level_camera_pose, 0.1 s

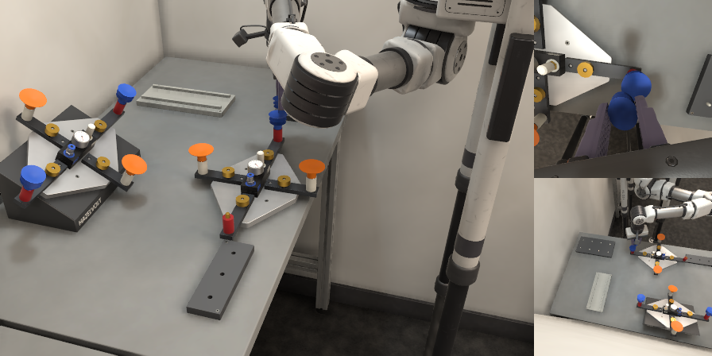R 27 582 1150, 0 100 0, -9 0 100, 29. Base. Camera 1573, 0 56 83, 100 1 0
R507645537500600500491500600029 B500500500

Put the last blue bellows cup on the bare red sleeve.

R503645524500600500491500600026
